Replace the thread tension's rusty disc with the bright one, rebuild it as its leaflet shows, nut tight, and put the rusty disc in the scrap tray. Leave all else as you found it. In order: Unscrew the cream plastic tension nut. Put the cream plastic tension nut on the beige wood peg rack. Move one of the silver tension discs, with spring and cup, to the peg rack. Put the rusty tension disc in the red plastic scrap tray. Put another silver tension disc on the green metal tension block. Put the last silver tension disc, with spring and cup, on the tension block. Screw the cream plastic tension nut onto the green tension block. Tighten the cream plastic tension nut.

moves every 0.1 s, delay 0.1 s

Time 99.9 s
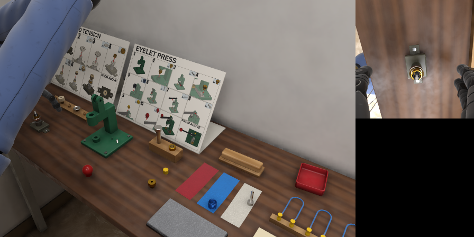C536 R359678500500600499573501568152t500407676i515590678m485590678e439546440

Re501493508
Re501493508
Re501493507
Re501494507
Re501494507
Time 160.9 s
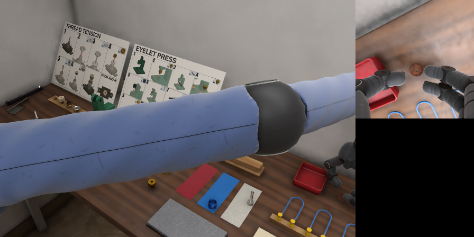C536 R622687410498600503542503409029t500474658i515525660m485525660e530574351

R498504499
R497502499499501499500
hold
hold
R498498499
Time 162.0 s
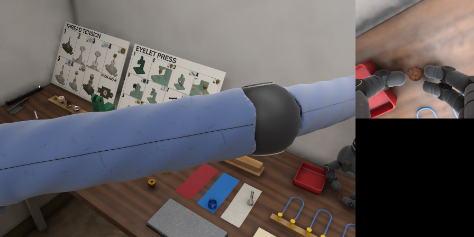C536 R622691410499600501540501408029t500474658i515525660m485525660e529577354

R497500499
hold
R497500499
R498500500
R498501500
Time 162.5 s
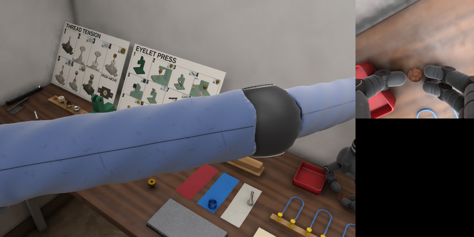C536 R622692410499600501540501408029t500474658i515525660m485525660e529577353

hold
R497500499
R497500499
R498501499
R498501500
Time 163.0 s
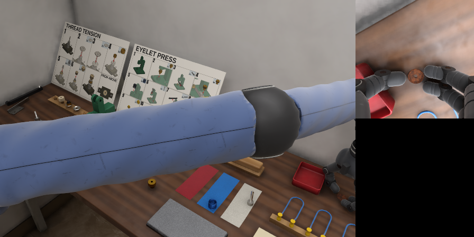C536 R622693410499600501539501408029t500474658i515525660m485525660e529578354

R498498500
Ri500499500m500499500
hold
Rt500501500
Rt500501499i500499500m500499500
hold
Rt500501500
Rt500504501i500496501m500495501
hold
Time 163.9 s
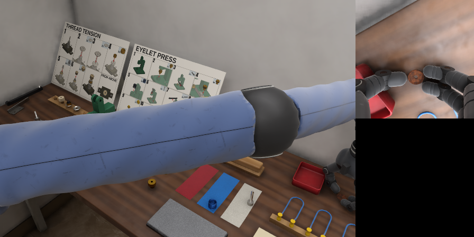C536 R622693410499600501540501408026t500475658i515523660m485523660e529578354

Rt500504500i500495500m500495500
Rt500504500i500495500m500495500
Ri500495500m500495500
Rt500499500i500495500m500498500
Rt500498500i500495500m500500499
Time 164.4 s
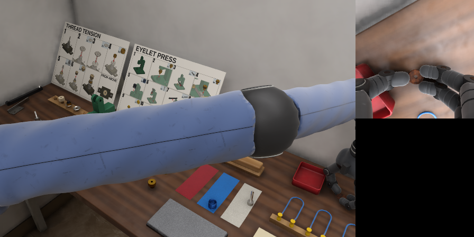C536 R622693410499600501540501408015t500480659i515517660m485518661e529578354

Ri500494499
Rt500502499i500499499m500498499
Rt500505498i500499499m500496499
Ri500500499
Rm500497499
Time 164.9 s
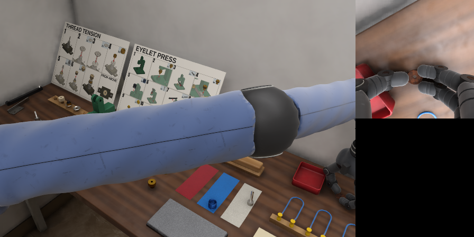C536 R622693410499600501540501408014t500479658i515514660m485517660e529578354

R498499499t500502499
hold
hold
R498496499t500503499
R498494499m500496498
R497492499
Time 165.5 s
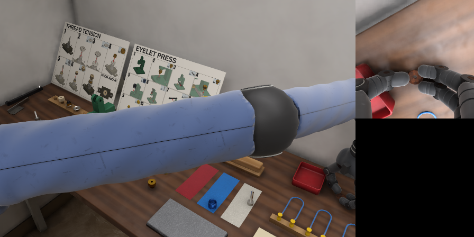C536 R623693410499600501540501408014t500479658i515514660m485517660e529578355

R496490499t500502499
R497487499500499500500
R497486500500498500500
R495485502500497500500
R493483504500497500500
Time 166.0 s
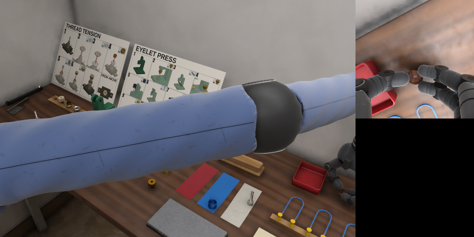C536 R622688410500600501541501409014t500479658i515514660m485517660e529575353

R490482507500496500500
R487483509500496500500
R484486512499496500500
R482488513499495500500
R481493515500495500500
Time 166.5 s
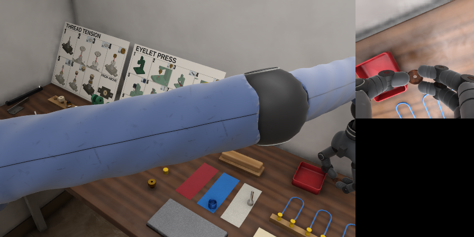C536 R617680416500600500548500412014t500479658i515514660m485517660e529569351

R481495515500496500500
R482499515500496500500
R483502515500495501500
R484504512500496501500
R485505511500496500500
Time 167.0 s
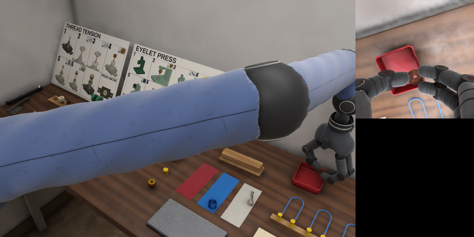C536 R608680424500600500555500417014t500479658i515514660m485517660e529566350

R488506508501497500500
R490505506501498500500
R494503503
R496500501500499500500
hold
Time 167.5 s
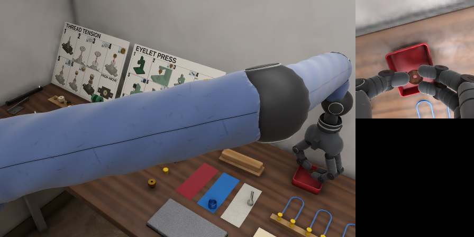C536 R604684427500600500559500419014t500479658i515514660m485517660e529567350

hold
R499497499
hold
hold
R499497500
hold
